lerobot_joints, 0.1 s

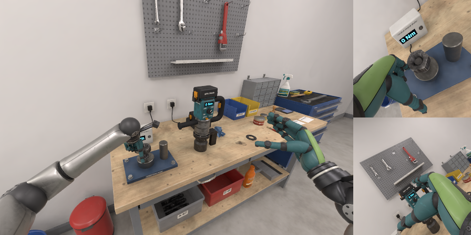R joints 26 15 -3 124 46 -43 62, 557 -115 375, 38 92 4, 84 -37 40, 96, tips 15 -12 123, 21 106 124, 4 106 125, -13 107 122, -28 104 102. L joints 55 51 -43 99 41 -98 73, 596 360 130, -1 -13 -99, -72 -68 9, 68, tips 15 12 123, 11 -98 126, 6 -43 74, -10 -40 66, -21 -39 60. Camera 137 28 584, 86 27 -43, 30 -95 0
{"right_j1.pos": 25.9, "right_j2.pos": 14.9, "right_j3.pos": -2.6, "right_j4.pos": 124.3, "right_j5.pos": 46.1, "right_j6.pos": -42.7, "right_j7.pos": 61.7, "right_grip.pos": 100, "right_thumb_x.pos": 14.9, "right_thumb_y.pos": -11.9, "right_thumb_z.pos": 123.1, "right_index_x.pos": 21.1, "right_index_y.pos": 105.6, "right_index_z.pos": 124.2, "right_middle_x.pos": 3.9, "right_middle_y.pos": 106.2, "right_middle_z.pos": 125.3, "right_ring_x.pos": -12.6, "right_ring_y.pos": 106.7, "right_ring_z.pos": 121.6, "right_little_x.pos": -28.2, "right_little_y.pos": 104.3, "right_little_z.pos": 102.2, "left_j1.pos": 55.2, "left_j2.pos": 51.1, "left_j3.pos": -42.7, "left_j4.pos": 98.9, "left_j5.pos": 40.5, "left_j6.pos": -98.1, "left_j7.pos": 72.8, "left_grip.pos": 70, "left_thumb_x.pos": 15.2, "left_thumb_y.pos": 12.1, "left_thumb_z.pos": 123.0, "left_index_x.pos": 10.8, "left_index_y.pos": -97.5, "left_index_z.pos": 125.5, "left_middle_x.pos": 6.4, "left_middle_y.pos": -43.4, "left_middle_z.pos": 74.2, "left_ring_x.pos": -9.8, "left_ring_y.pos": -40.1, "left_ring_z.pos": 66.0, "left_little_x.pos": -21.2, "left_little_y.pos": -39.1, "left_little_z.pos": 59.9}

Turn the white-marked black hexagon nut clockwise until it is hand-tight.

{"right_j1.pos": 25.8, "right_j2.pos": 14.9, "right_j3.pos": -2.6, "right_j4.pos": 124.2, "right_j5.pos": 46.2, "right_j6.pos": -42.6, "right_j7.pos": 61.7, "right_grip.pos": 100, "right_thumb_x.pos": 14.9, "right_thumb_y.pos": -11.9, "right_thumb_z.pos": 123.1, "right_index_x.pos": 21.1, "right_index_y.pos": 105.6, "right_index_z.pos": 124.3, "right_middle_x.pos": 3.9, "right_middle_y.pos": 106.2, "right_middle_z.pos": 125.3, "right_ring_x.pos": -12.6, "right_ring_y.pos": 106.7, "right_ring_z.pos": 121.6, "right_little_x.pos": -28.2, "right_little_y.pos": 104.3, "right_little_z.pos": 102.2, "left_j1.pos": 58.0, "left_j2.pos": 47.1, "left_j3.pos": -43.9, "left_j4.pos": 92.2, "left_j5.pos": 38.5, "left_j6.pos": -96.6, "left_j7.pos": 70.3, "left_grip.pos": 76, "left_thumb_x.pos": 15.1, "left_thumb_y.pos": 12.5, "left_thumb_z.pos": 122.6, "left_index_x.pos": 11.9, "left_index_y.pos": -112.2, "left_index_z.pos": 120.0, "left_middle_x.pos": 6.3, "left_middle_y.pos": -43.4, "left_middle_z.pos": 73.5, "left_ring_x.pos": -9.8, "left_ring_y.pos": -40.2, "left_ring_z.pos": 65.9, "left_little_x.pos": -21.6, "left_little_y.pos": -39.7, "left_little_z.pos": 59.3}
